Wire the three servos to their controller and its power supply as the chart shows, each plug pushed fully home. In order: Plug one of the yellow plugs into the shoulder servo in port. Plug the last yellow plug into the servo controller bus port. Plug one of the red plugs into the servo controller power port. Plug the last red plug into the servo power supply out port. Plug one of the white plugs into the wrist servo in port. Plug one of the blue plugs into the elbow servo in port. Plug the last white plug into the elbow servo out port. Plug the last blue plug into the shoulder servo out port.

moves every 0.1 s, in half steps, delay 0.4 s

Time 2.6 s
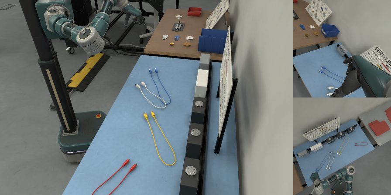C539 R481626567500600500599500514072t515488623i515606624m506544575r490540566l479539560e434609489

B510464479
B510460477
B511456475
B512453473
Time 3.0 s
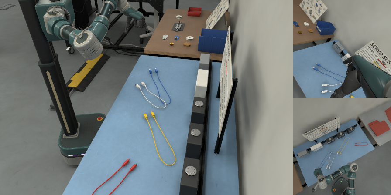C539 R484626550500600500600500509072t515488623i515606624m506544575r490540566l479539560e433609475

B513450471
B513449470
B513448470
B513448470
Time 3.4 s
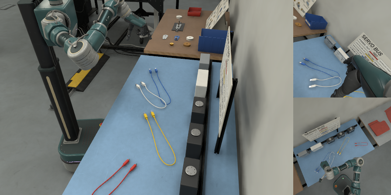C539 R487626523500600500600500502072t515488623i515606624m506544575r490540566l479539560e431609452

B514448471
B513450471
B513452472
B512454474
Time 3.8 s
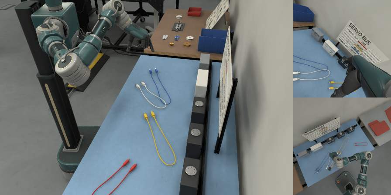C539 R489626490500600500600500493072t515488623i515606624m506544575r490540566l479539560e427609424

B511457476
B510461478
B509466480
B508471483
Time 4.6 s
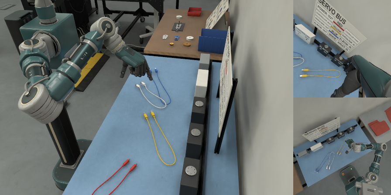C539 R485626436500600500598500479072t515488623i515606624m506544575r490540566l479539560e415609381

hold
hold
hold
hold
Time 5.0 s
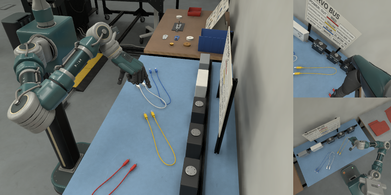C539 R484626428500600500597500476072t515488623i515606624m506544575r490540566l479539560e413609374

R500502503
R505518514507494502500t500506501i500495501
R513538529513486502500t500511501i500489501
R523560542518480502500t500512501i500488501
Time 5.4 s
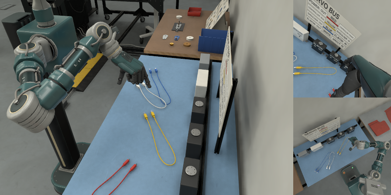C539 R484626428500600500597500476072t515488623i515606624m506544575r490540566l479539560e412609374

R530578554521476502500t500513500i500487500
R535590560523476501500t500512500i500487500
R535594560523476501500t500513500i500487500
R533596560523478498500t500513500i500487500
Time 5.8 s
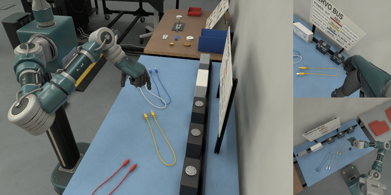C539 R487634434498600508599503485056t515498624i515595625m506544575r490540566l479539560e412614374

R533598560523478498500t500512500i500488500e505556514
R531600559523478495500t500509500i500488500e508556520
R531602556521480493500t500508500i500496500e508558523
R528602553521480493500t500503500i500496500e508560526
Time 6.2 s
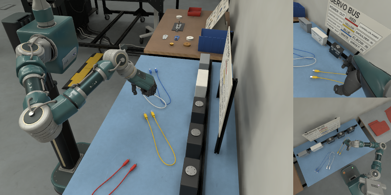C539 R495654447494597524600505504033t515513624i515578625m506544575r490540566l479539560e415626377

R527602549521482493500t500503500i499498500e508558528
R522592537519484493500i500498500
R515578527514488495500t501512497i501488497m500500498r500500498l500500498
R508560517509492495500t500502500i500498500m501500500r500499500l500500499
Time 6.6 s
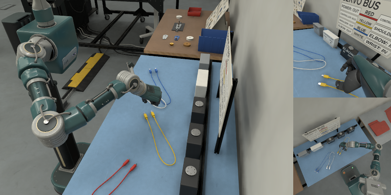C539 R501675459491592538598501520018t515524624i516569625m506544574r490540566l479539560e418638382

R503544511504496496500t501508498i501492498m500500499r500500499l500500499
R500524506t499496501i499506501m500500501r500500501l500500501
hold
hold
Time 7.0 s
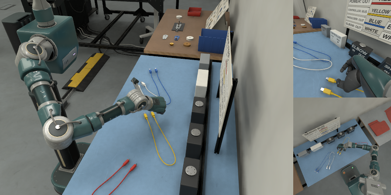C539 R505691465490588547596496529008t516530623i516562624m506544573r490540565l479539559e419645386

R499498501500500500500
hold
R500500503
R497502506
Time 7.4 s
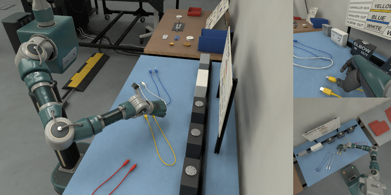C539 R505695466491587548595494530013t515527624i515566625m506544574r490540566l479539560e418649388

R491508517
R487518527
R488526528
R491530520500502500500
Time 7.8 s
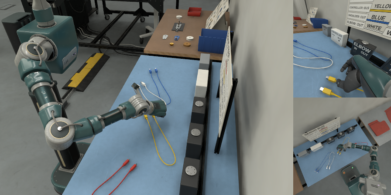C539 R505696466491587548595494530014t515527624i515567625m506544574r490540566l479539560e419649388

R494530511
R496528507
R498526504
R498522504
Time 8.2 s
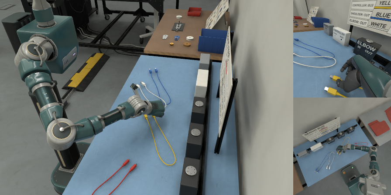C539 R503701471491587548595494529014t515527624i515567625m506544574r490540566l479539560e418652390

R500512503
hold
R497504503
hold
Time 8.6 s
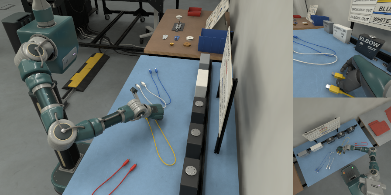C539 R503706471491587548596494529014t515527624i515567625m506544574r490540566l479539560e418654391

Rt499502500i500499500
R497502503t499504500i500497500
R494502503
Rt499504500i500497500
R497500503t499504500i500497500
Ri500497500
Rt499504500i500496500
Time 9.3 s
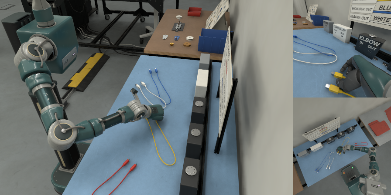C539 R502706471491587548596494529011t516528624i515565625m506543574r490540566l479539560e418654392

Rt499504500i500496500
Rt499504500i501496500
Rt499502500i500498500
Rt499509497i501492497m500500499r500500499l500500499
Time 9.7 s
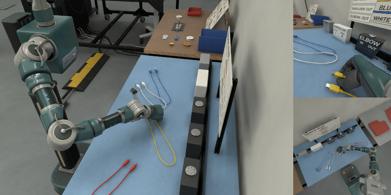C539 R502706471491587548596494529006t516532624i516562625m506543574r490540566l479539560e418654392

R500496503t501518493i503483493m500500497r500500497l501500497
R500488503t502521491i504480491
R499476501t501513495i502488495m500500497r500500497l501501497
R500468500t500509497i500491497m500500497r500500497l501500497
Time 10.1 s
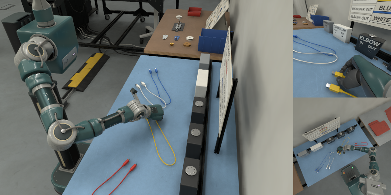C539 R502706471491587548596494529003t516534625i516560626m506543574r490540566l479539560e418654392

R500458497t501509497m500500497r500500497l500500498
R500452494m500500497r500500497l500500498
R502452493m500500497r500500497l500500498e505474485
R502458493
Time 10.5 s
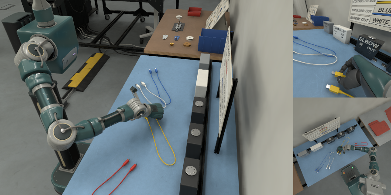C539 R502702471491587548596494529000t515536624i516559625m506544570r490540562l479540556e418653391

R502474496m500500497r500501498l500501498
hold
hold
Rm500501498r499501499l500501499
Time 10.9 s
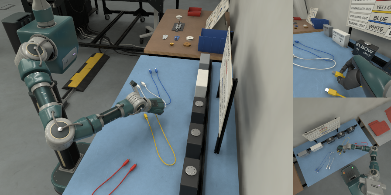C539 R503694469491587548596494529001t516536624i516559625m507544567r491540559l479540553e418649388

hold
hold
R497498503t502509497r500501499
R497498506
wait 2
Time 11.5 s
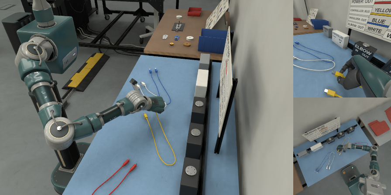C539 R503692469491587548596494529001t516536624i516559625m507545563r490541557l478541551e419648388

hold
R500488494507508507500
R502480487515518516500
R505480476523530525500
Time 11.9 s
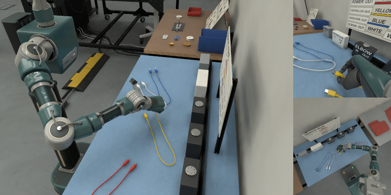C539 R503691469491587548596494529001t516536624i516559625m507545563r490542556l478541551e419648388

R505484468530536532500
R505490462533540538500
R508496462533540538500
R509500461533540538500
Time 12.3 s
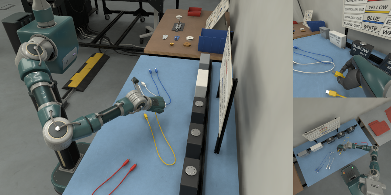C539 R504688466489581558599502516001t516536624i516559625m507545563r490542556l478541551e417647386

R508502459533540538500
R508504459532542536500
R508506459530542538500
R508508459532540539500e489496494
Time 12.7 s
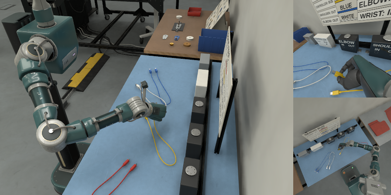C539 R506687458489560579595529491001t516536624i516559625m507545563r490542556l478541551e413648385

R511508459533540538500e492496494
R511510459532540539500
R511512459532540539500
R514512459530540538500
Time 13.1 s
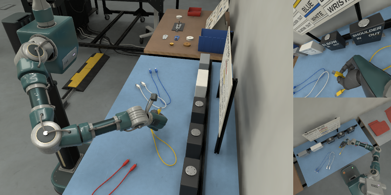C539 R508687450502538593577559475001t516536624i516559625m507545563r490542556l478541551e409648383

R516516462530540538500
R518518464532540539500
R521518464530540540500t501510497i502488496r500501499
R526520467529538539500
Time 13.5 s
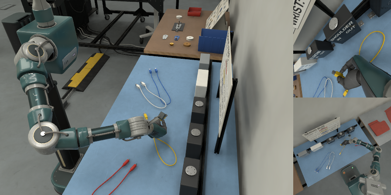C539 R512689440522519596548584473001t516536624i516559625m507545563r490542556l478541551e408648383

R530524471527536535500
R530524480519528526500t501513496i502486495
R526518486512516516500t501511497i502488496
R516510493505508509500t501509497i502490496
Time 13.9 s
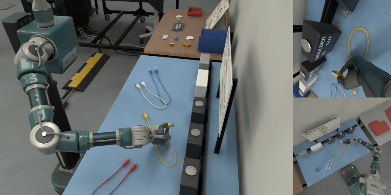C539 R517692433544509590518597482001t516536624i516559625m507545563r490543556l478541551e409648383

hold
hold
hold
R507506499501498499500
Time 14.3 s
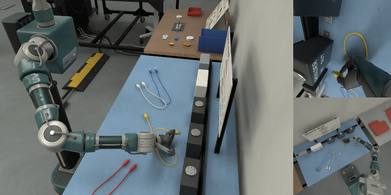C539 R524697428557506582498600494001t516535624i516558625m507545563r490543556l478541551e415650387

R514512495503496497500
R519512493504492496500
R519510493504492493500
R520506495504494496500
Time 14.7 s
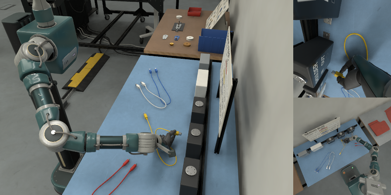C539 R525698427557506582498600495002t517535624i516558625m507545563r490543556l478541551e416651388

R516504496
R510500499
Rt499510497i501491497
hold
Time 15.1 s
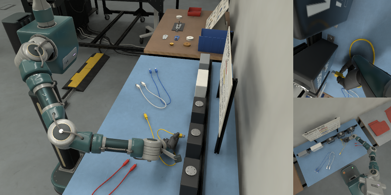C539 R528700426553501584501600498002t517535624i516558625m507545563r490543556l478541551e420653392

hold
hold
R500496500
R503492500
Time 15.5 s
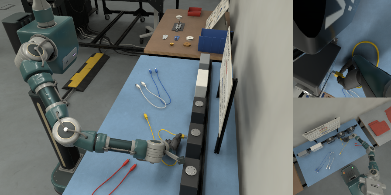C539 R530700425553501585501600498002t516535624i516558625m507545563r490543556l478541551e423653394

R506492500
R506496500
R507496502
R507496502
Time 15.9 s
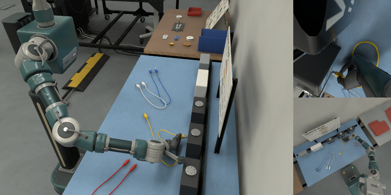C539 R531700425553501585501600498002t515535624i516558625m507545563r490543556l478541551e424653394

R506496500
Rt502513496i502488496
Rt502515495i502485495
Rt502517494i503483493
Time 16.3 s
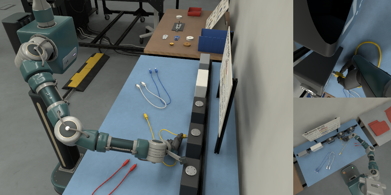C539 R532699425553501585501600498002t515535624i516558625m507545563r490543556l478541551e425652395

R503496503t503522491i504476490
R506492503t505534483i507466481r500500501
R510490502t506536480i507464478
R513486499500500497500i507462477r499500500
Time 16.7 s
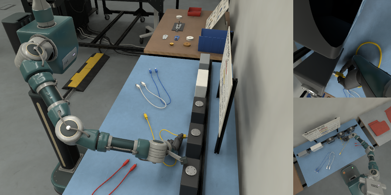C539 R532699424553501585501600498001t515536624i516559625m507545563r490543556l478541551e426652395

R511488500t506535481
R513486502
R517486500
R520484500
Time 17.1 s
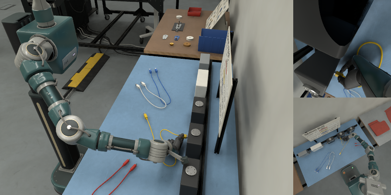C539 R533699424553501585501600498000t515538623i516559625m507545563r490543556l478541551e427652396

R521484502
hold
R514486503
hold
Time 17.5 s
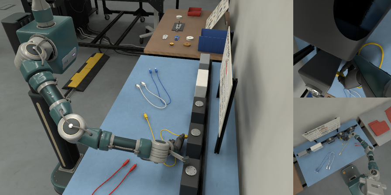C539 R534698424552502585500600498000t514539623i516560625m507545563r489543556l478541551e429651397

hold
R507488502
R503492503
R500494503
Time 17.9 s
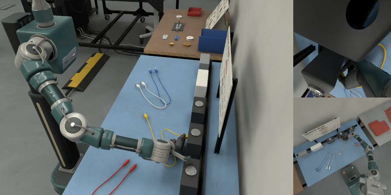C539 R535698424552502585500600498000t514540623i515561625m507545563r489543556l478541551e430651398

R497496503
R497496503
hold
hold
Rt502518492i504478491
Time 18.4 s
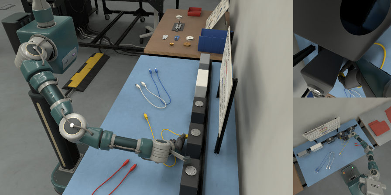C539 R535698424552501585501600498000t515539623i515561625m507545563r489543556l478541551e429651397

Rt500499500i500499500
Ri500501500
Rt500499500i500501500
Rt500498500i500501500
Rt500497500i500501499
